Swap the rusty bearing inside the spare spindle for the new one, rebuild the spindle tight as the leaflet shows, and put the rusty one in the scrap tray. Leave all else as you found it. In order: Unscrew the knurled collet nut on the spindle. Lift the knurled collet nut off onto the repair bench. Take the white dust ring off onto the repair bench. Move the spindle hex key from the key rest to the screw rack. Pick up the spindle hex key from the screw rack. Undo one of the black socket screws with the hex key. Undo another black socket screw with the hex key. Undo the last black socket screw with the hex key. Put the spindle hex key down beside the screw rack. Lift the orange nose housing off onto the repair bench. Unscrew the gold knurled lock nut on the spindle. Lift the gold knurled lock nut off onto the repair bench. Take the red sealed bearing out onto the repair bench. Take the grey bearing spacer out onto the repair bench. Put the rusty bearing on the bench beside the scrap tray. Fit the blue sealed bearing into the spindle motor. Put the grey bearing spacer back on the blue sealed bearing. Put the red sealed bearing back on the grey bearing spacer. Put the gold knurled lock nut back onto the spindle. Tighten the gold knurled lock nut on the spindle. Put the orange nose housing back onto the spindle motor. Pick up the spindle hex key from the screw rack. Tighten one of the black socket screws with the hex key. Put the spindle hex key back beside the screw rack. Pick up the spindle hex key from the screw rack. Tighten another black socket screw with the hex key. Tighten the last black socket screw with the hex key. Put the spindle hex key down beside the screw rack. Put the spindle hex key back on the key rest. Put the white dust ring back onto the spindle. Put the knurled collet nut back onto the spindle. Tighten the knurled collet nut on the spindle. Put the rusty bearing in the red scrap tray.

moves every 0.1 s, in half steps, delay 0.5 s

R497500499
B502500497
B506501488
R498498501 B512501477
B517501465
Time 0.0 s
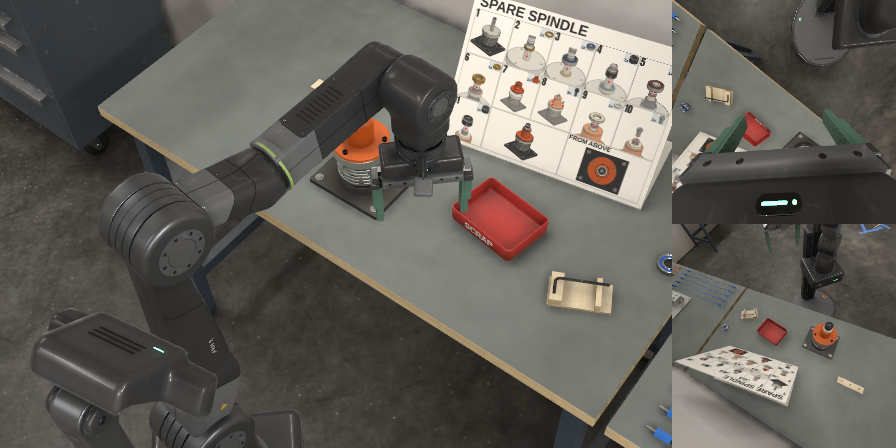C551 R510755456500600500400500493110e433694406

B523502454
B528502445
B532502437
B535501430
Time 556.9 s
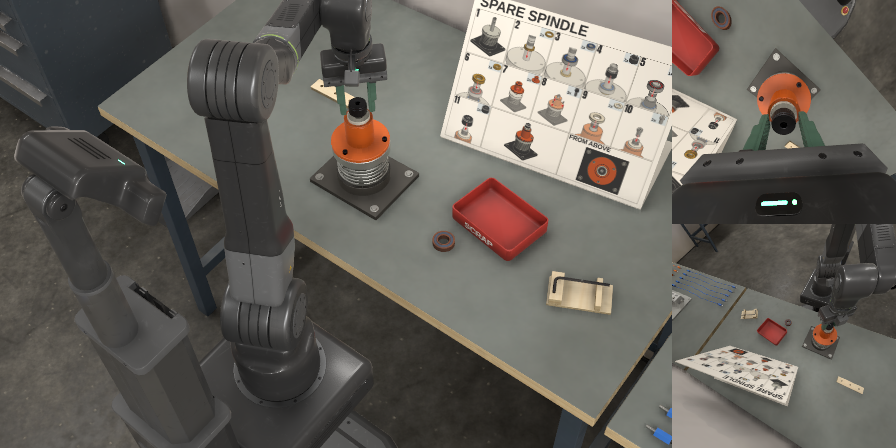C551 R486788545500600500402500482041e451695466

R500498500500380500500
R500500500500380500500
R499500498500382500500
R500498497500382500500
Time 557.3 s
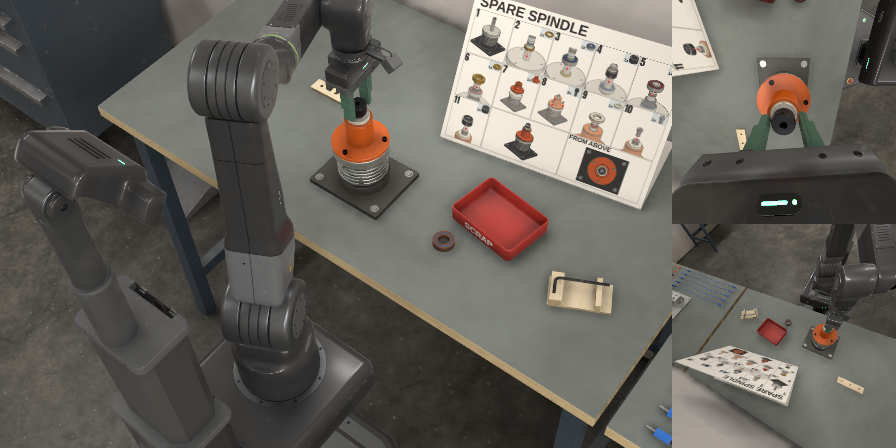C551 R486788544500600500443500418041e451695467

R500498497500384500500
R502498499500420500500
R500500500501468502500
hold
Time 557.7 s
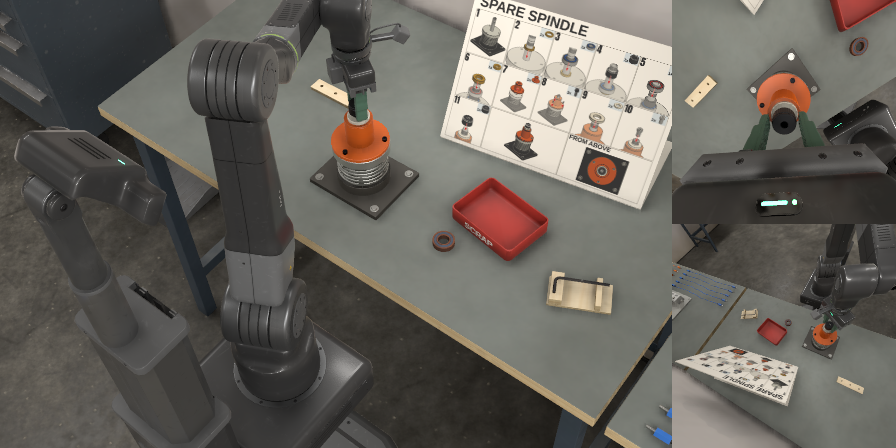C551 R486788545500600499538499407041e451695467

R500500497500500500500
R500498497500500500460
hold
hold
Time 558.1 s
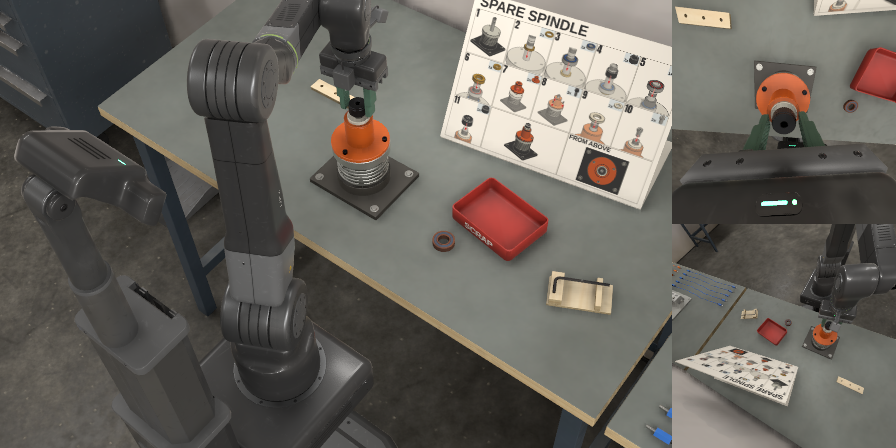C551 R487788545501600500588499452041e451695467

hold
hold
hold
R499500498500504500500
R499500498500540500500
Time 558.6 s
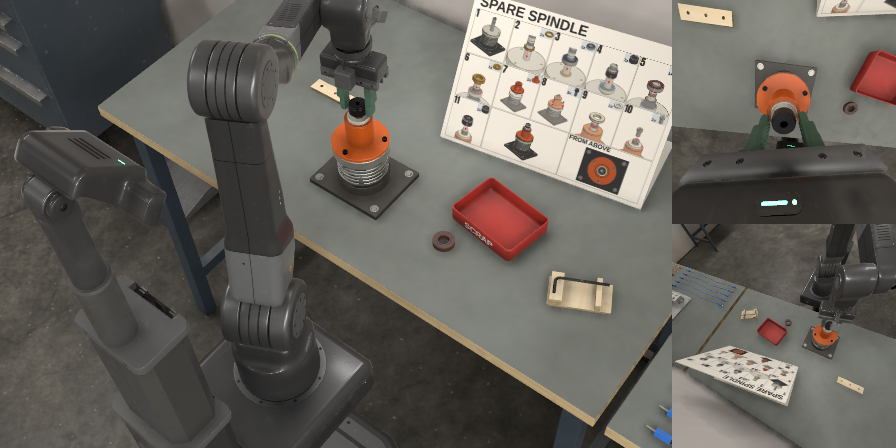C551 R487788545500600500588500452041e451695466

R499500498500586500500
R499500498500612500500
R499500498500618500500
R500500497500620500500
R500500497500620500500
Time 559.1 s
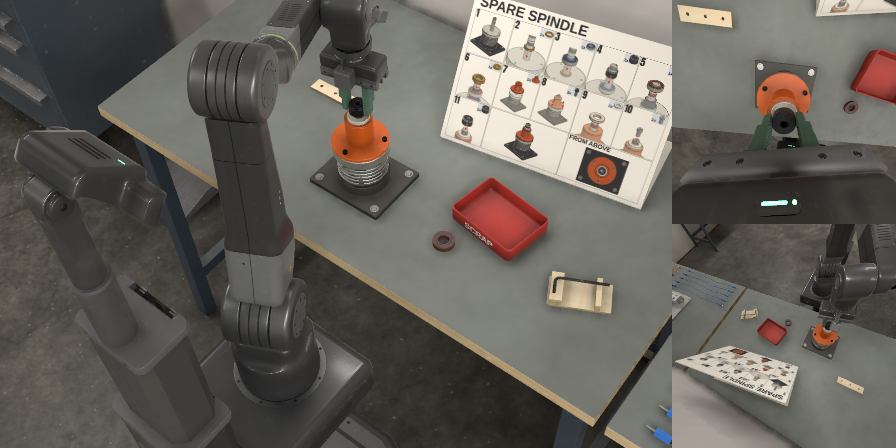C551 R486788545500600500587500451033e451695466

R500500497499618498500
R499500498500618500500
R499500498500620500500
R499500498500620500500
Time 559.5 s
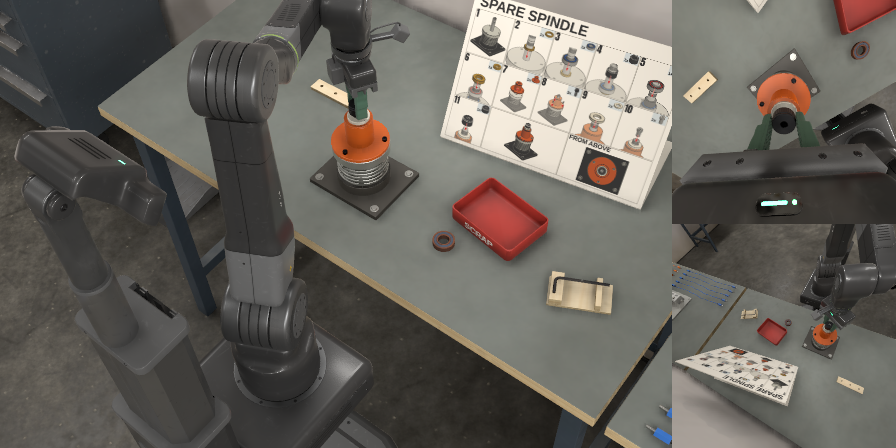C551 R486788545500600500521500402033e451695466

R499500498500620500500
R499500498500618500500
R499500498500618500500
R499500498500620500500
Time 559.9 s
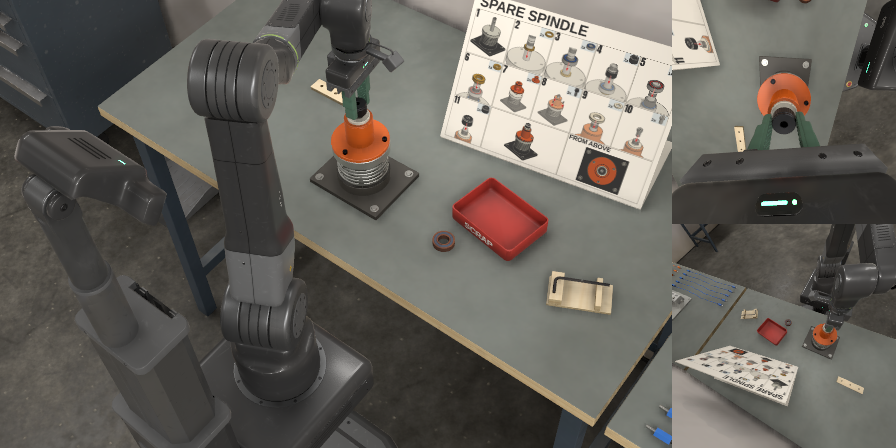C551 R486788545500600500438500422033e451695466

R499500498500620500500
R499500498500618500500
R499500498500618500500
R499500498500620500500
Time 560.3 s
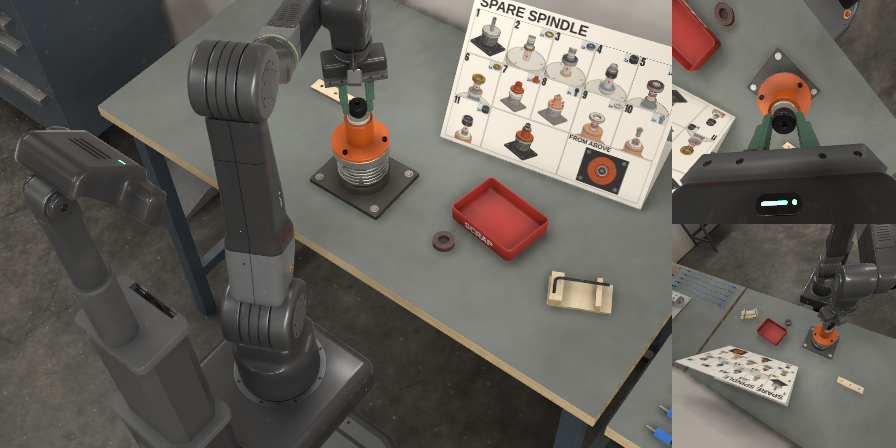C551 R486788545500600500400500499033e451695467

R499500498500620500500
R499500498500620500500
R499500498500620500500
R499500498500618500500
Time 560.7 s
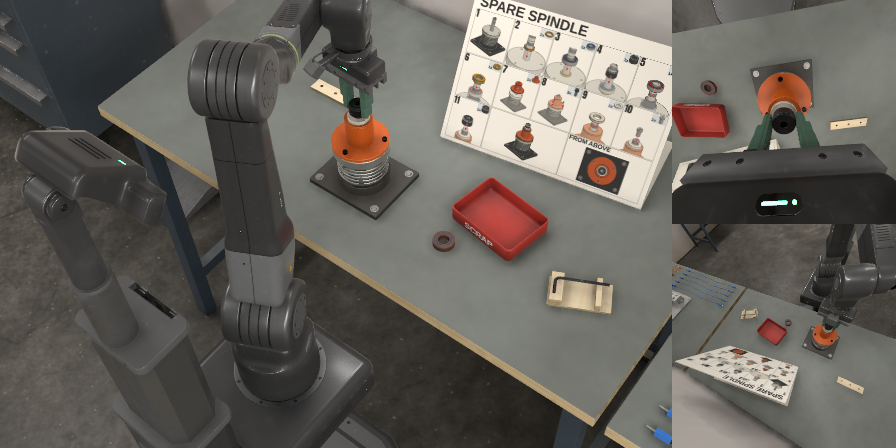C551 R487788545500600500436500577033e451695467

R499500498500618500500
R499500498500620500500
R499500498500620500500
R499500498500616500500
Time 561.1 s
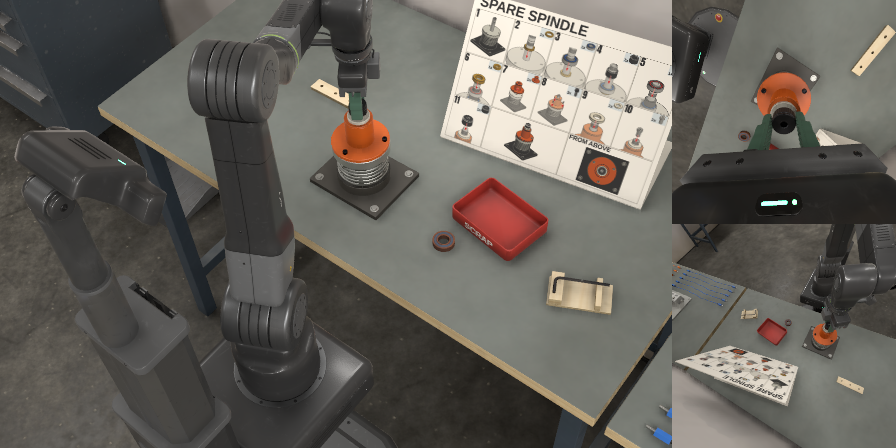C551 R487788545500600500519500598033e451695466

R499500498500580500500
R499500498500532500500
R499500498500506500500
hold
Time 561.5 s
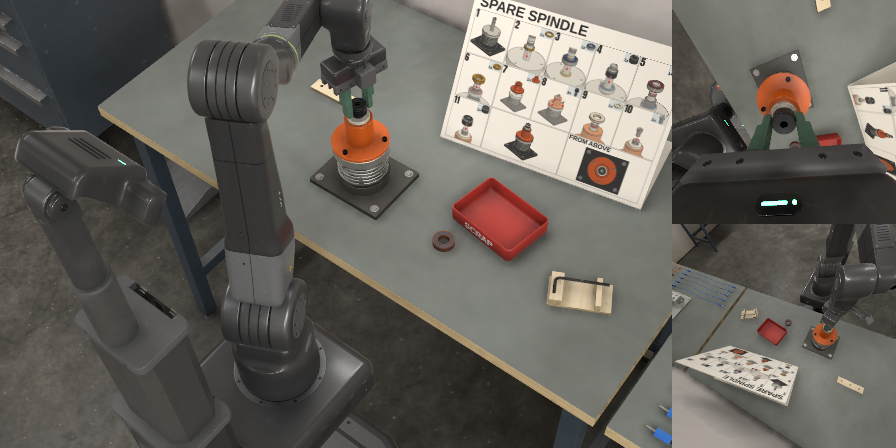C551 R486789545500600500582500557033e451695466

R499500498500500500514
R499500498500500500508
hold
hold
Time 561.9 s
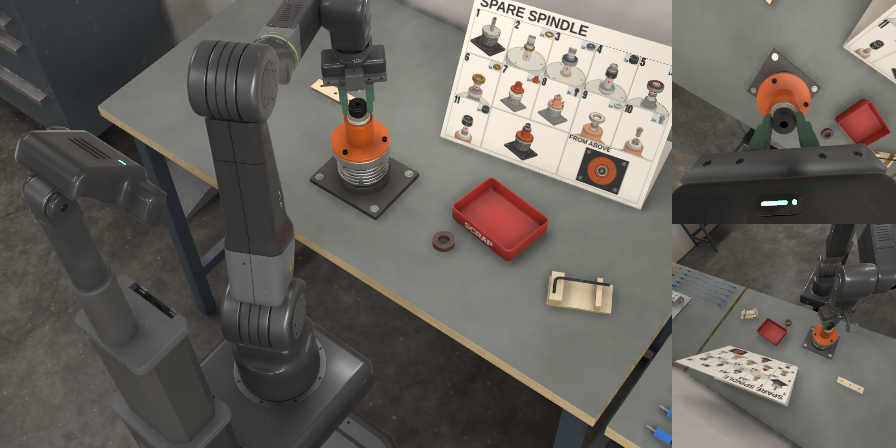C551 R486789545500600500600500502033e451695466

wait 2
R502498499500496500500
R502498499500460500500
R502500499500414500500
R499500498500388500500
R499498498500382500500
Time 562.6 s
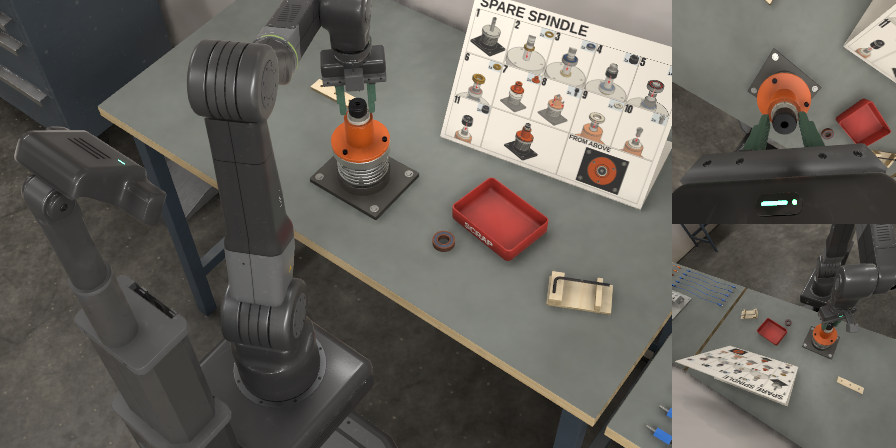C551 R486789545500600500600500502041e451695466

R499498498500380500500
R502500499500380500500
R502500499500382500500
R500498497500382500500
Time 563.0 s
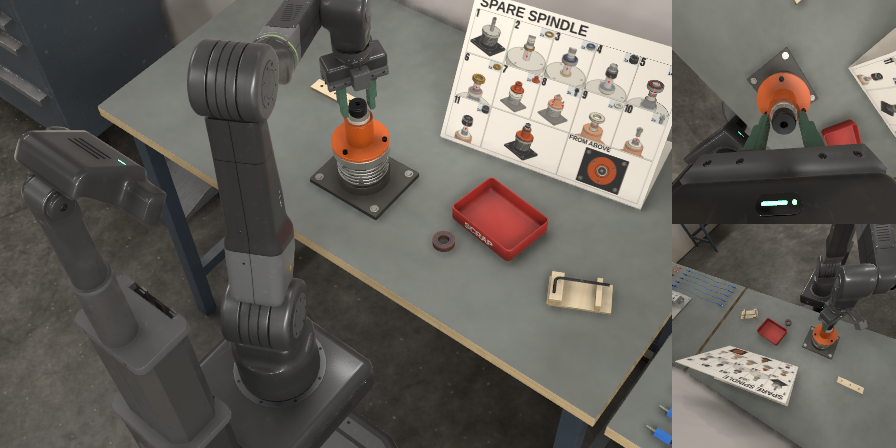C551 R487789545500600500590500543041e451695467

R499498498500380500500
R499500498500380500500
R500500500498382501500
R500500497498382501500
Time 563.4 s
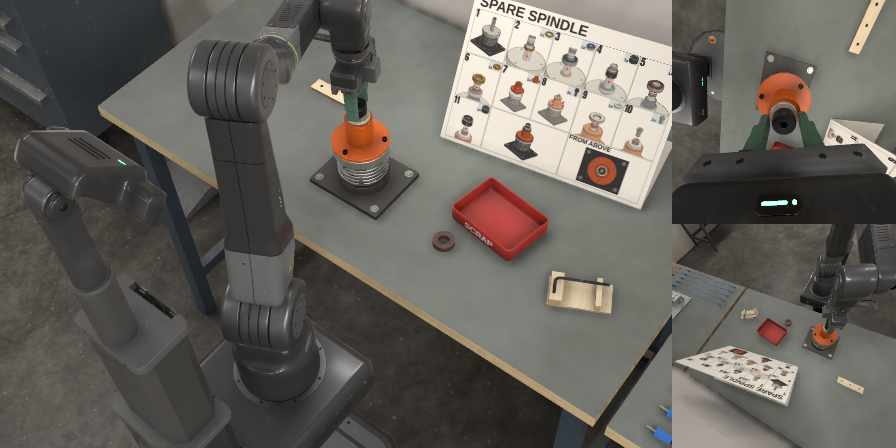C551 R486789545500600500524500597041e451695467

R500500497500380500500
R500498497500380500500
R500498500500382500500
R500500500500382500500
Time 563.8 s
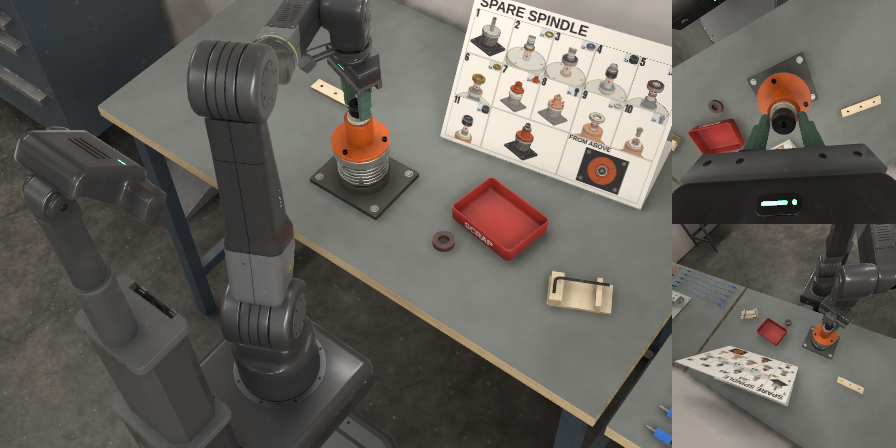C551 R486789545500600500440500580041e451695466

R499500498500382500500
R500498497500380500500
R502498499500380500500
R502498499500382500500
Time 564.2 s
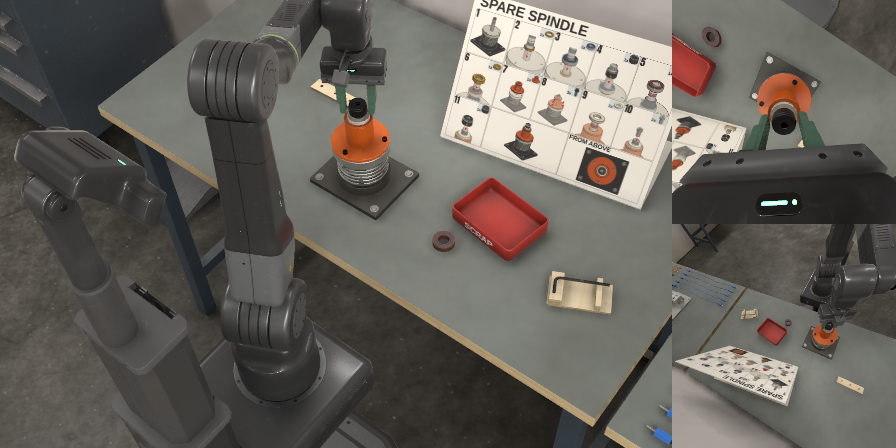C551 R486789544500600499400500504041e451695467

R499500498500382500500
R499500498500380500500
R499500498500380500500
R502498499500382500500
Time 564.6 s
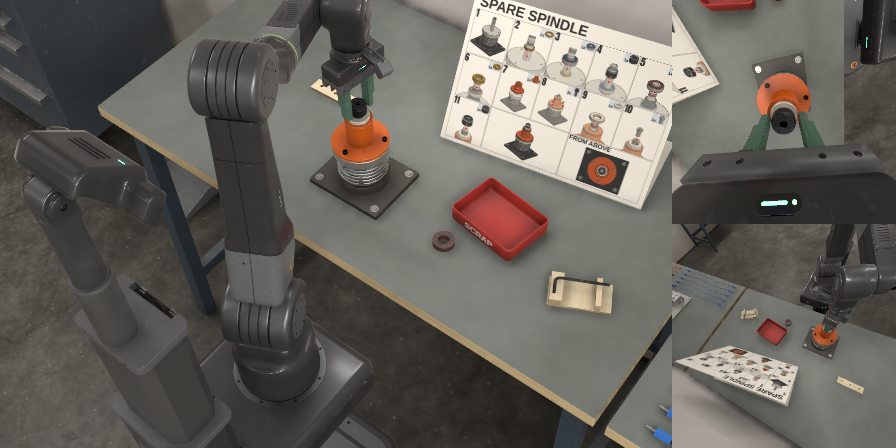C551 R486789545500600499426500433041e451695467

R502498499500382500500
R500498497500384500500
R499500498500420500500
R499500498501468502500
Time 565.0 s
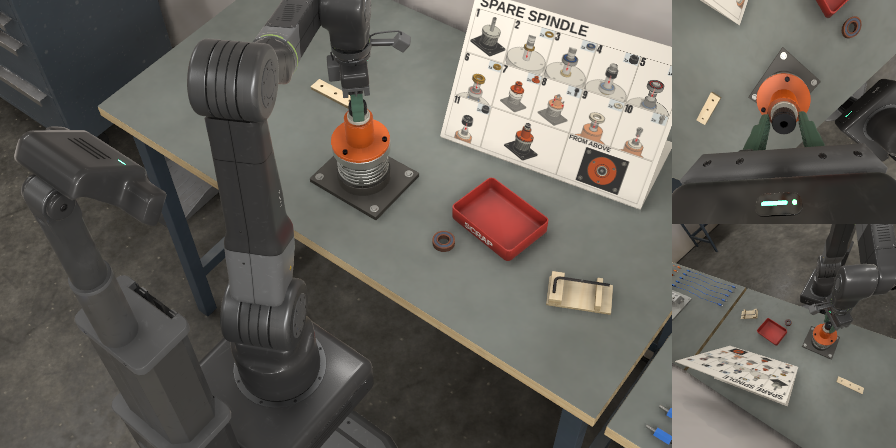C551 R486789545501600500516499401041e451695467

hold
R502498499500500500500
R502498499500500500460
hold
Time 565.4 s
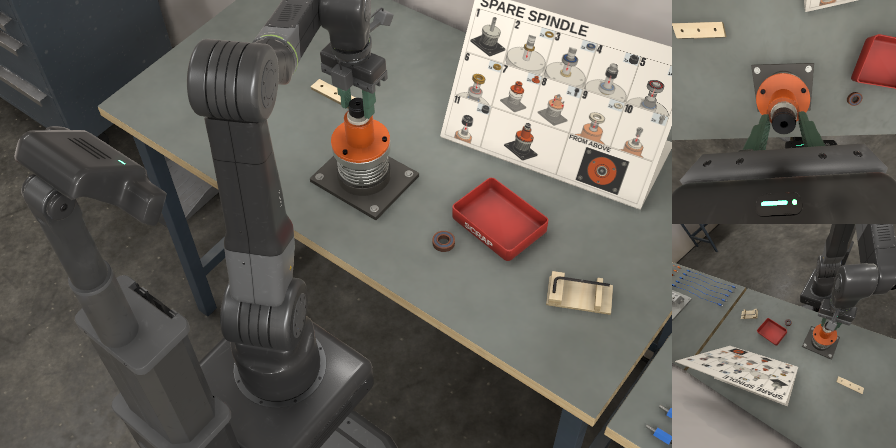C551 R487789545501600500580499440041e451695466

R499500498
hold
R499500498500504500500
R499500498500540500500
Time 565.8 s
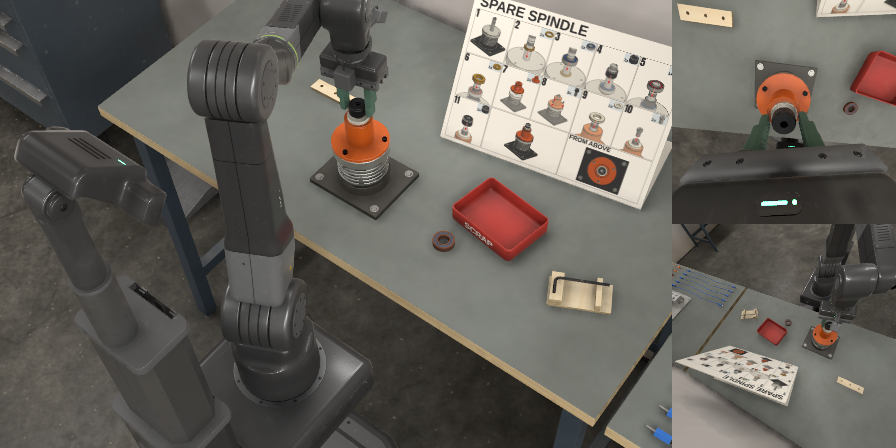C551 R487788545500600500588500452041e451695466

R499500498500586500500
R499500498500612500500
R499500498500618500500
R499500498500620500500
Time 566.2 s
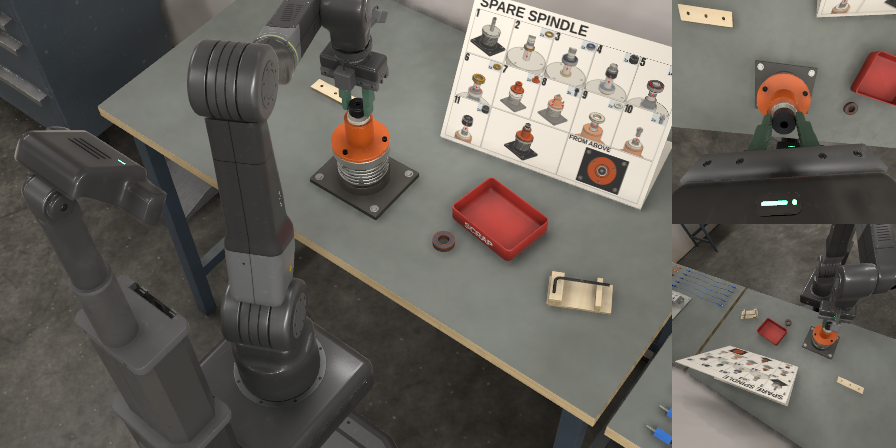C551 R487789545500600500588500452033e451695466

R499500498500620500500
R499500498500618500500
R499500498500618500500
R499500498500620500500
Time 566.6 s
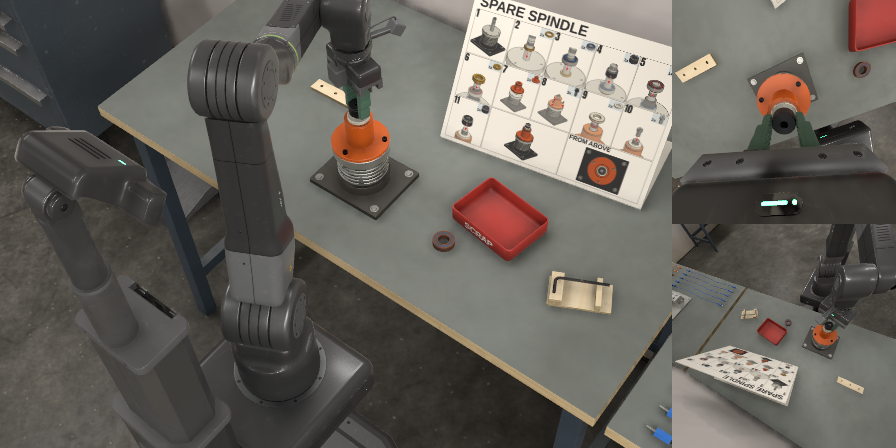C551 R487789545500600500542500409033e451695466

R499500498500620500500
R499500498500620500500
R499500498500620500500
R499500498500618500500
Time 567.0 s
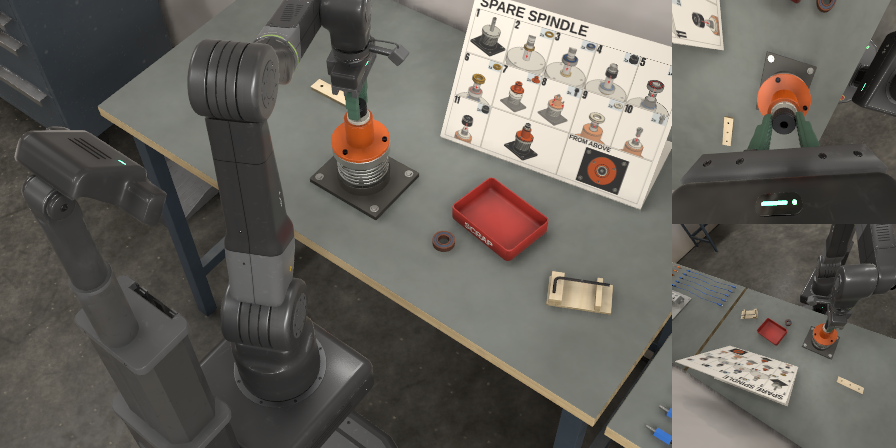C551 R487789545500600500467500406033e451695467

R499500498500618500500
R500500500500620500500
R500500500500620500500
R500500500500618500500
